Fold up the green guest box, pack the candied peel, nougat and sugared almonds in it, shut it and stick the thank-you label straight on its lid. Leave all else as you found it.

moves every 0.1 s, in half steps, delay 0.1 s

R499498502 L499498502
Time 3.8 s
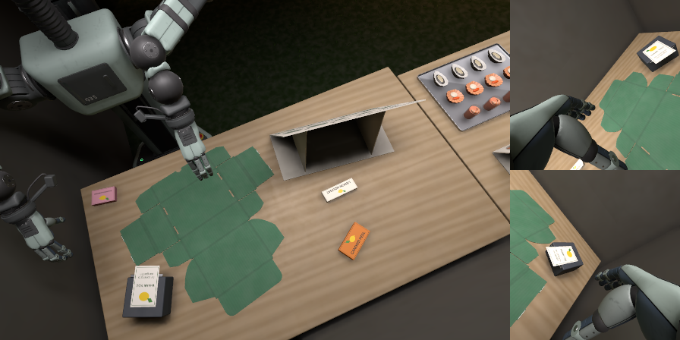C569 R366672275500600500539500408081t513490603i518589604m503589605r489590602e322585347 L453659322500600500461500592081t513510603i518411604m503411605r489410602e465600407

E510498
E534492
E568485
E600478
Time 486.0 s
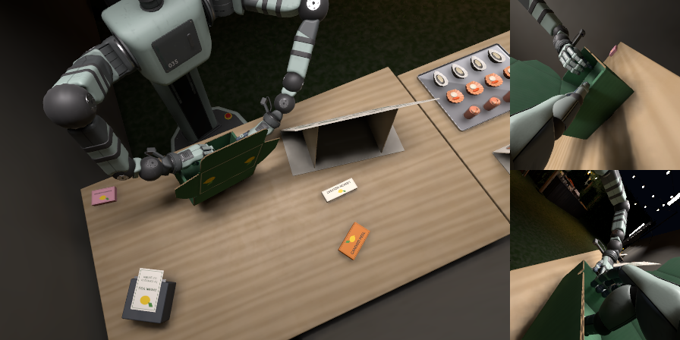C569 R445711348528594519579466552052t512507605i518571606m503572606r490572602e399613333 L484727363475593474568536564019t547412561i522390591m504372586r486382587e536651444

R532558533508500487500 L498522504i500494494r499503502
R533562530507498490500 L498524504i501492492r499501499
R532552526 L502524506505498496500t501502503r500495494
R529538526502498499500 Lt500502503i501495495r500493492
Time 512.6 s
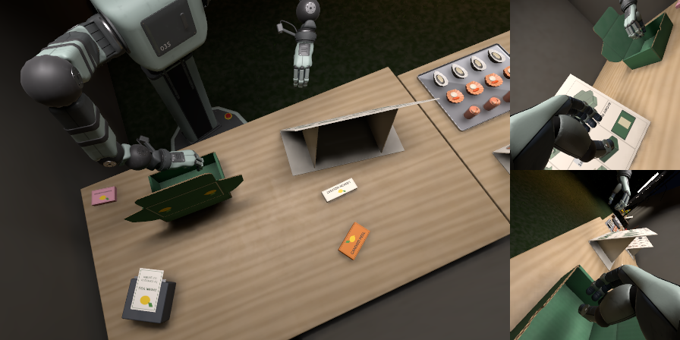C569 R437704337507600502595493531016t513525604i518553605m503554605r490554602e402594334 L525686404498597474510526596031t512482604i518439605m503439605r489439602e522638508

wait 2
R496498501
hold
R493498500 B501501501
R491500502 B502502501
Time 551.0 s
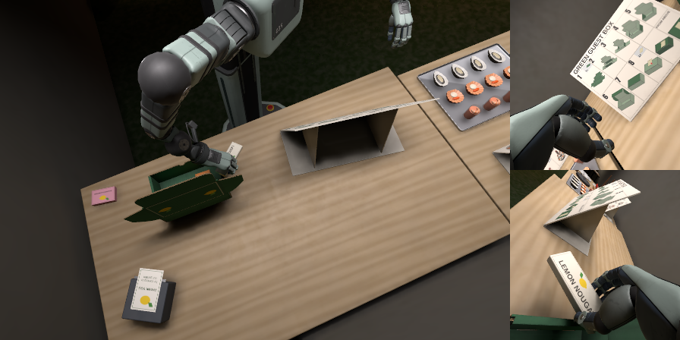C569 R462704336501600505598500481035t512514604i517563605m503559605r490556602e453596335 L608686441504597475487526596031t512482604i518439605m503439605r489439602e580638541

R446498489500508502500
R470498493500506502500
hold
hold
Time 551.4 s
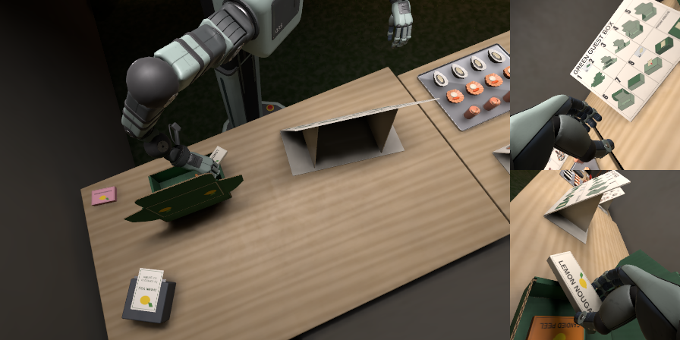C569 R450703333501600505597500474035t512514604i517563605m503559605r490556602e448598335 L608686441504597475487526596031t512482604i518439605m503439605r489439602e580638541

hold
hold
Rt501534488i500481495m501488496r500496499
hold
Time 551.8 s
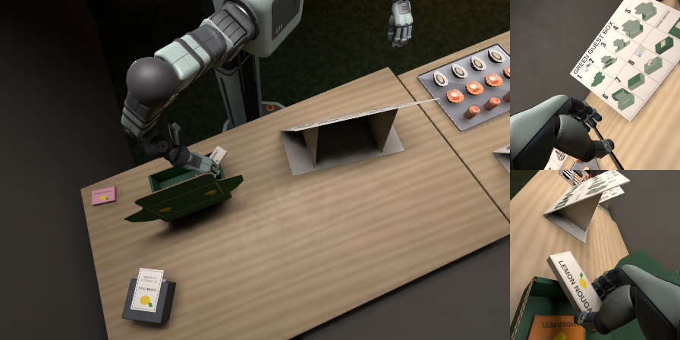C569 R450704333501600505596500474035t512514604i517563605m503559605r490556602e448598335 L608686441504597475487526596031t512482604i518439605m503439605r489439602e580638541

hold
hold
R502498502
hold
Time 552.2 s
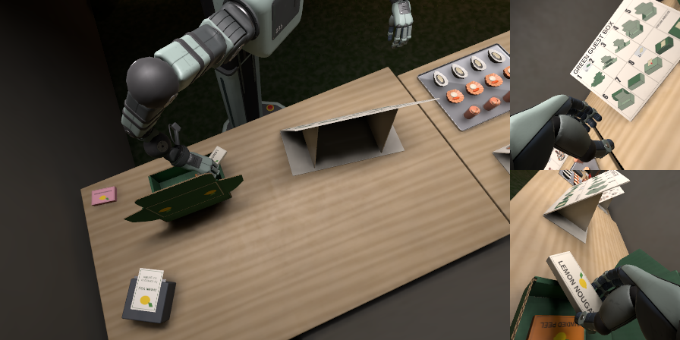C569 R450704333501600505596501474035t512514604i517563605m503560605r489556602e448598335 L608686441504597475487526596031t512482604i518439605m503439605r489439602e580638541

R504498502 B499499499
R508500502 B498498498
R510500500500498500500 B497498497
R510498500 B497498496
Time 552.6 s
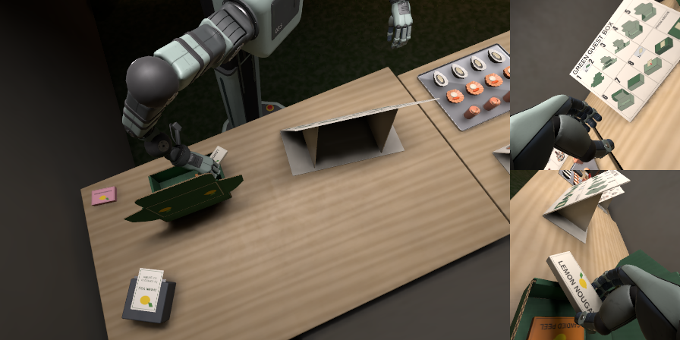C569 R450704333501600505596501473035t512514604i517563605m503560605r489556602e447598335 L608686440504597475487526596031t512482604i518439605m503439605r489439602e580638540

R514498500500498498500 B497497496
R518498500 B496496495
R520500498500498500500 B496496494
R522500498500496500500 B495496494
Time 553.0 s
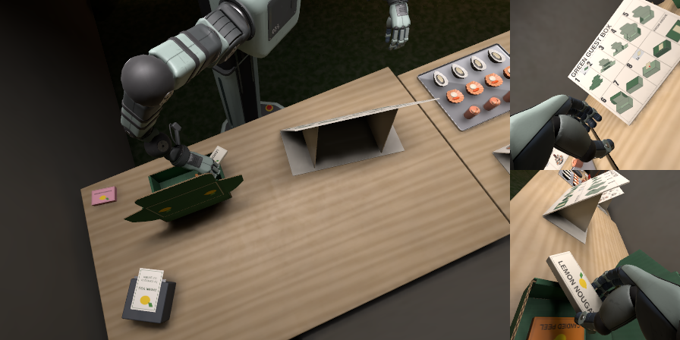C569 R450704333501600505596500474035t512514604i517563605m503560605r489556602e445597335 L605686438504597475488526596031t512482604i518439605m503439605r489439602e579638539

R524498500 B494495494
R526498500500498500500 B494494493
R528498500500496500500 B494494492
R532498499500496500500 B493494491
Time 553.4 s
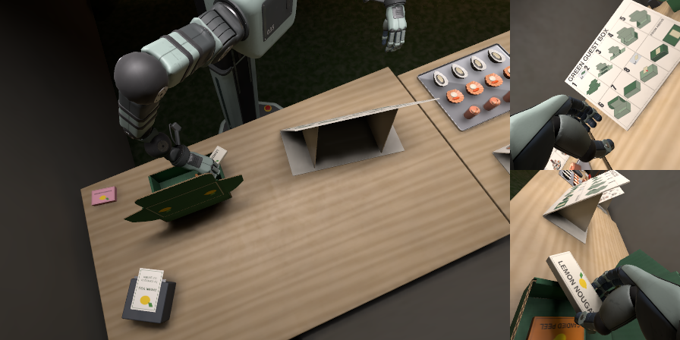C569 R450704333501600505596500474035t512514604i517563605m503560605r489556602e443596336 L602686436503597475490526596031t512482604i518439605m503439605r489439602e577638537

R536498499500496500500 B492493490
R536498499 B492493490
R536500499500496500500 B491492490
R540498498500494500500 B491492489
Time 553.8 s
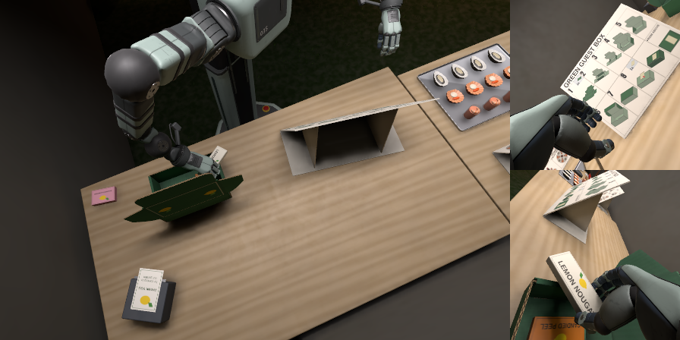C569 R450704333501600506596500474035t512514604i517563605m503560605r489556602e440594336 L598686433503597475493526596031t512482604i518439605m503439605r489439602e576638534

R542498498 B491492488
R544498497500496498500 B490492488
R548498499498494498500 B490491488
R548498498500494500500 B490490487
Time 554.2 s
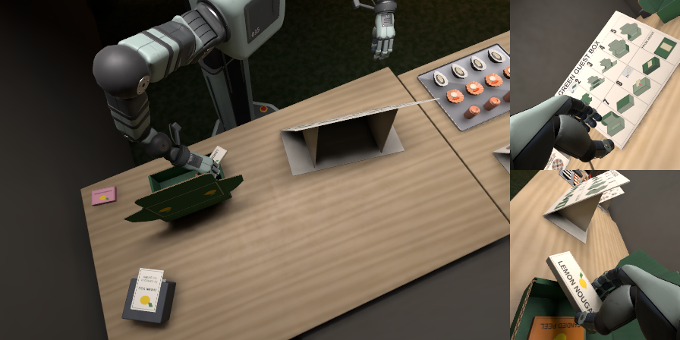C569 R450704333501600505597500474035t512514604i517563605m503560605r489556602e435593337 L591686428501597474496526597031t512482604i518439605m503439605r489439602e573638531

R548498498500496500500 B489490487
R550498497500494500500 B488490487
R550498499500494500500e522494500 B488490486
R554498498500494500500 B488490485
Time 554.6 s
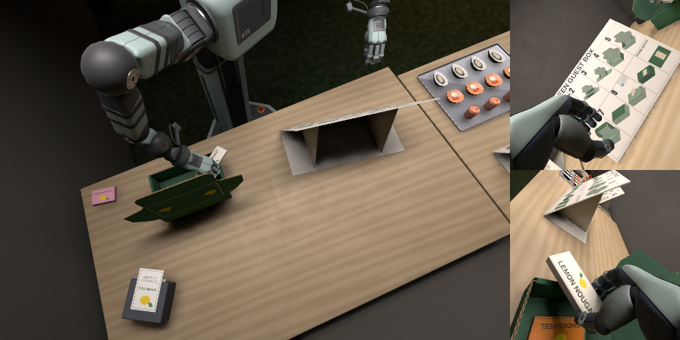C569 R450704333501600505597500474035t512514604i517563605m503560605r489556602e430591339 L585686424501597474500526597031t512482604i518439605m503439605r489439602e570638527

R556498497500494498500 B488489485
R556498498500494500500 B488489485
R556498498500494500500 B488489485
R556498497500494500500 B487489484
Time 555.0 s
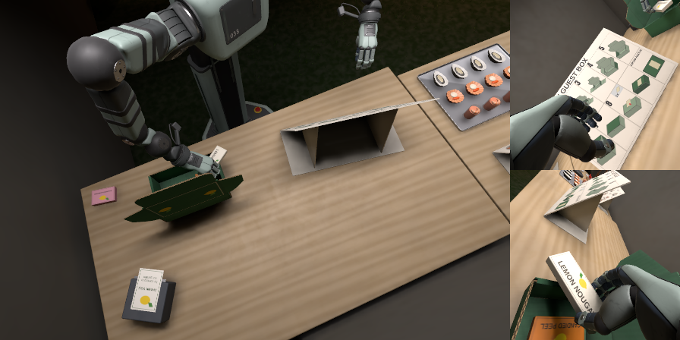C569 R450703333501600505597501474035t512514604i517563605m503560605r489556602e424590340 L575686419499597474505526597031t512482604i518439605m503439605r489439602e566638523

R556498496500494498500 B487488484
R558498497500494498500 B487488484
R558500497500494500500 B487488484
R560498495500494500500 B487489484
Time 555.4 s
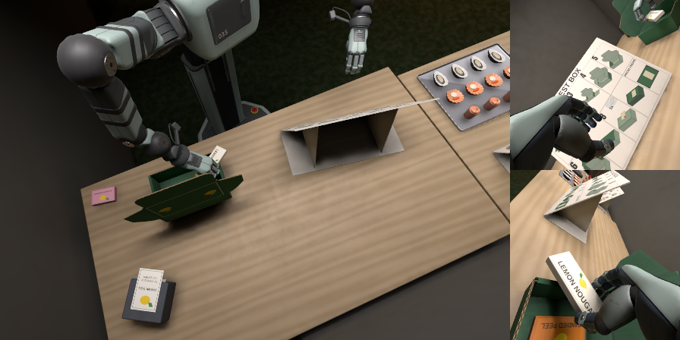C569 R450704333501600505597500474035t512514604i517563605m503560605r489556602e420590342 L566686414498597474509526596031t512482604i518439605m503439605r489439602e562638519

R561498497498494500500 B487489484
R562498500498494499500 B486488484
R560498500500492500500 B486488484
R559498497500492500500 B487488484
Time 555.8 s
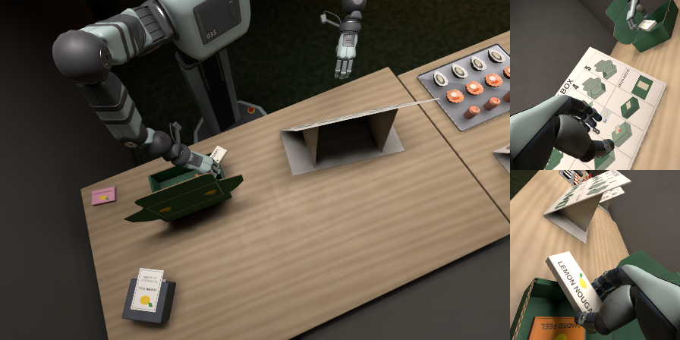C569 R450704334501600505596500474035t512514604i517563605m503560605r489556602e417590344 L557686410497597475514526596031t512482604i518439605m503439605r489439602e558638515

R559498496500494500500 B487488483
R561498495499494498500 B486488483
R560498497499494498500t503534489i500482495 B486488484
R556498499500494500500 B487489485
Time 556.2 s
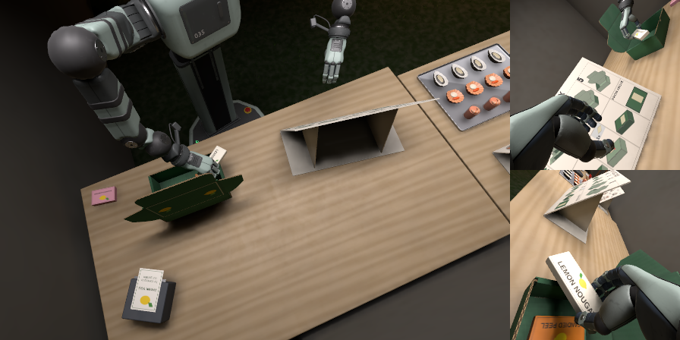C569 R450704333501600505597500474035t512514604i517563605m503560605r489556602e413591348 L548686406496597475518526595031t512482604i518439605m503439605r489439602e554638511

R558498498500494500500 B487489484
R558498497500494500500 B487489484
R556498497499494498500 B488488485
R554498497499494498500 B488489485
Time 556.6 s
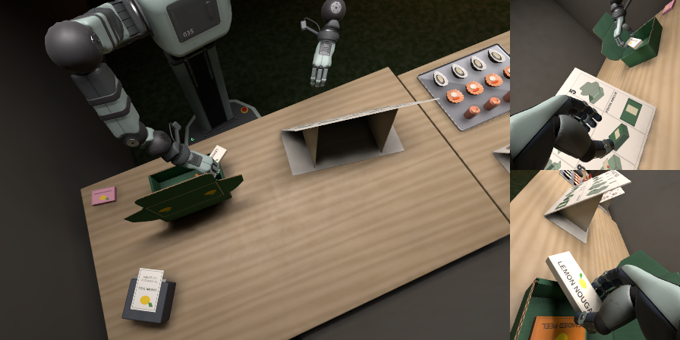C569 R450703334501600505596500474035t512514604i517563605m503560605r489556602e410591352 L538686403494597475523526594031t512482604i518439605m503439605r489439602e549638507

R554500496500494500500 B488489485
R553498498500494500500 B488489485
R551498499500494500500 B488489486
R551498498499494498500 B488490486
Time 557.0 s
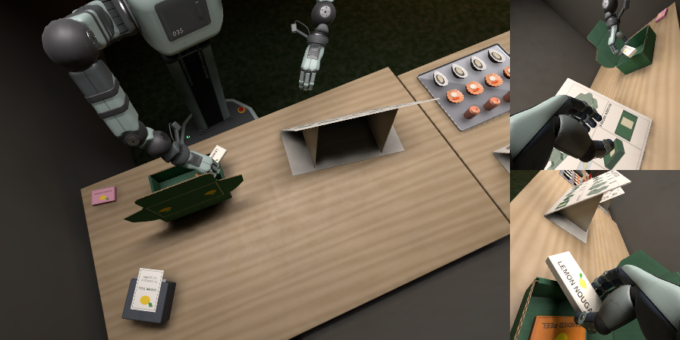C569 R450704334501600505597500474035t512514604i517563605m503560605r489556602e406593356 L530686401494597475526526593031t512482604i518439605m503439605r489439602e544638504

R549498498499494498500 B489491486
R547498497500494500500 B489491487
R547498496500496500500 B490491487
R544498499500496500500 B490491488
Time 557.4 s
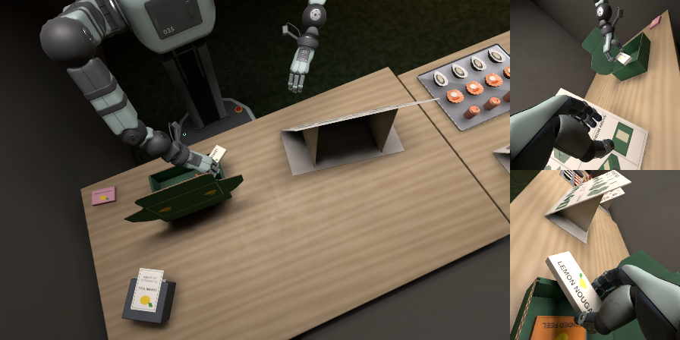C569 R450704334501600505597501474035t512514604i517563605m503560605r489556602e402595359 L521686399492597475531526592031t512482604i518439605m503439605r489439602e540638501

R541498498500496500500 B490491488
R539498498500496500500 B491491489
R538498499499496498500 B491492489
R537498497499496498500 B492493490
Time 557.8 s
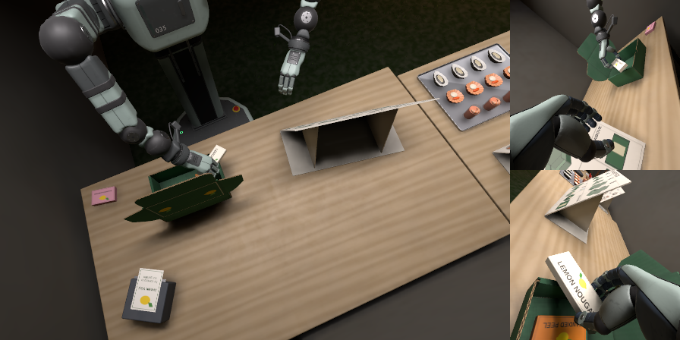C569 R450704334501600505596501474035t512514604i517563605m503560605r489556602e399597363 L514686397492597476533526591031t512482604i518439605m503439605r489439602e536638499

R533498499500496500500 B492493490
R531498499500496500500 B493493491
R529498498500496500500 B493494492
R527498499 B493495492
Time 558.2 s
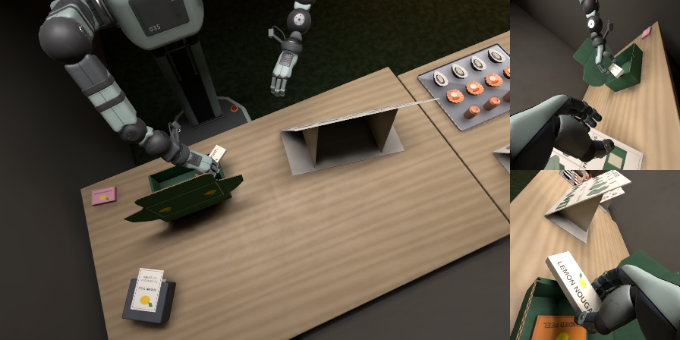C569 R450704334501600505596501474035t512514604i517563605m503560605r489556602e396600366 L508686396491597476536526590031t512482604i518439605m503439605r489439602e533638497

R525498500499498498500 B494495493
R523498501499496498500 B495495494
R520498498 B495495494
R515500498 B495496494
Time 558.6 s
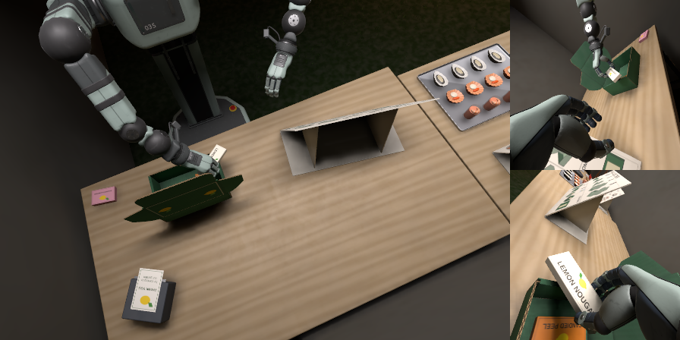C569 R450704334501600505597500474035t512514604i517563605m503560605r489556602e394602368 L503686396490597476538526589031t512482604i518439605m503439605r489439602e531638496

R514498501500498500500 B496497495
R513496502 B497497496
R510498501 B498498497
R506498499 B498498498
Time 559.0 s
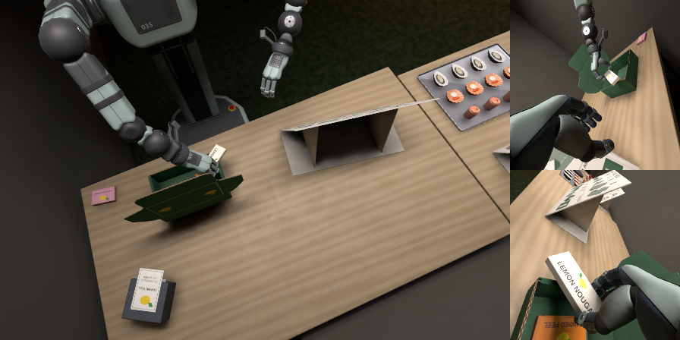C569 R449704334501600505596500474035t512514604i517563605m503560605r489556602e392603369 L501686395490597476539526588031t512482604i518439605m503439605r489439602e529638495

R504498500
R501498502 B499499499
hold
hold
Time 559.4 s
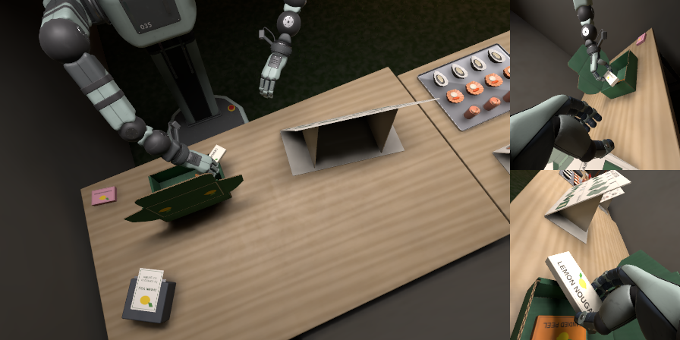C569 R449704334501600505596500473035t512514604i517563605m503560605r489556602e392604370 L500686395490597476540526588031t512482604i518439605m503439605r489439602e529638495

hold
E510500
E535499
E569497
Ri500482496r500495498 E601495
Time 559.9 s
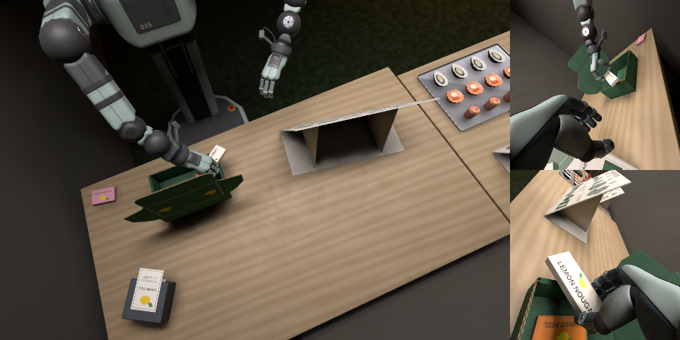C569 R449704334501600505596500473035t512514604i517563605m503560605r489556602e391604370 L500686395490597476540526588031t512482604i518439605m503439605r489439602e529638495

E620494
E623494
E608495
E577497
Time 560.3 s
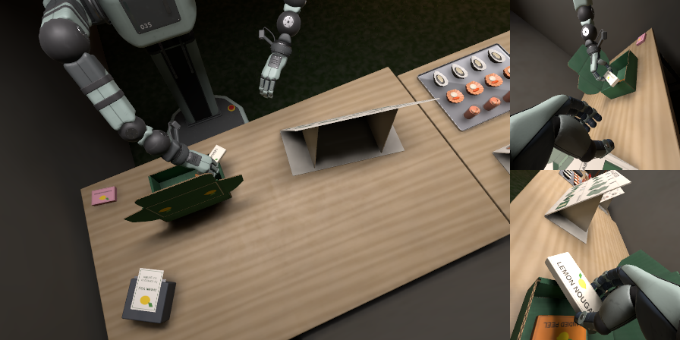C569 R449704334501600505596500473035t512514604i517563605m503559605r489556601e391604370 L500686395490597476540526588031t512482604i518439605m503439605r489439602e529638495

hold
hold
hold
hold
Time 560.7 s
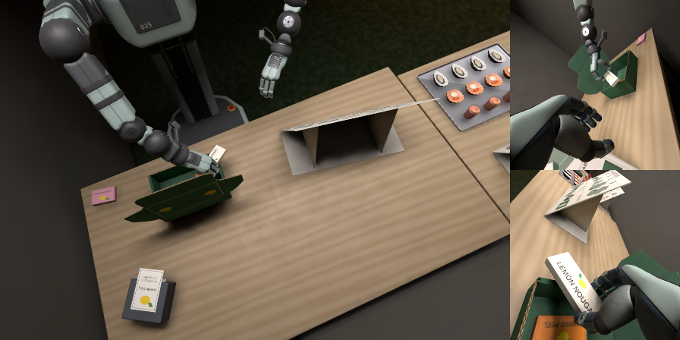C569 R449704334501600505596500473035t512514604i518563605m503559605r489556601e391604370 L500686395490597476540526588031t512482604i518439605m503439605r489439602e529638495

hold
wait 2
R489498495498506498500
R478500489497512497500
R469500485497520495500
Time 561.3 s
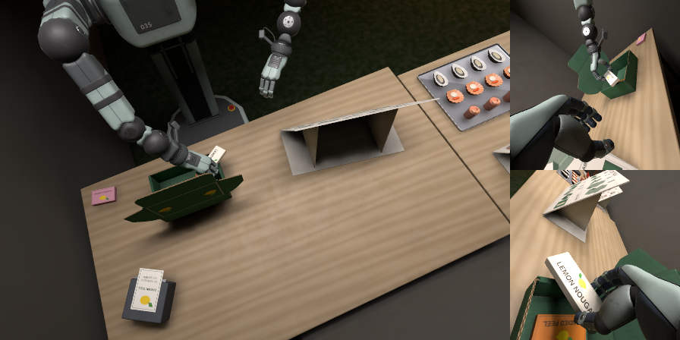C569 R449704334502600505596500472035t512514604i518563605m503559605r489556601e391604370 L500686395490597476540526588031t512482604i518439605m503439605r489439602e529638495

R463500481497524493500
R461502481495526493500
R462502479494528492500
R462500479495528495500
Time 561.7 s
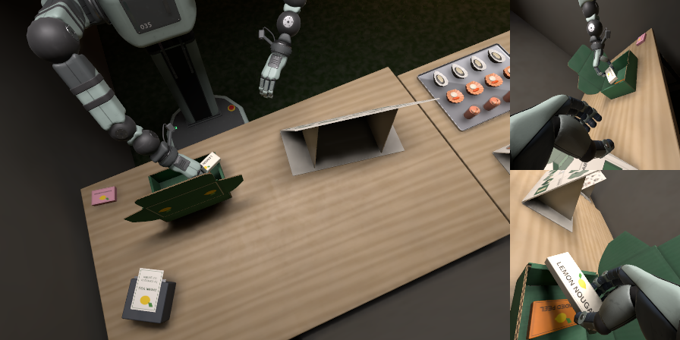C569 R441704329507600500589494454035t512514604i518563605m503559605r489556601e387602368 L500686395490597476540526588031t512482604i518439605m503439605r489439602e529638495

R460498479495526495500
R459500480495526493500
R460502479495526493500
R462502477495526493500
